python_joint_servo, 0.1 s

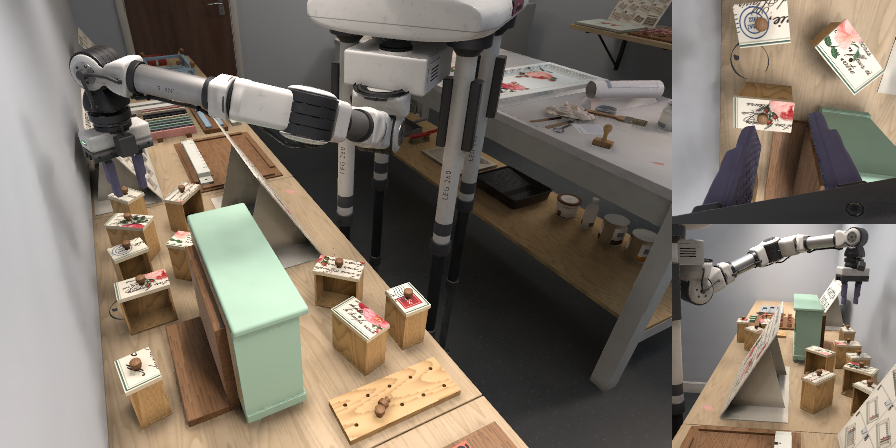R joints -7 113 86 78 68 98 31, 706 -322 288, 1 0 -100, -97 25 -1, 39. Torso joints 669. Base. Camera 1205 406 718, -73 -40 -55, -48 88 0
arm.servo_j([-0.130, 1.979, 1.496, 1.362, 1.188, 1.716, 0.549])
arm.gripper.move(0.039)
torso.move(0.669)
base.move(0.000, 0.000, 0.000)

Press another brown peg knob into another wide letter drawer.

arm.servo_j([-0.276, 1.973, 1.443, 1.470, 1.181, 1.730, 0.688])
arm.gripper.move(0.034)
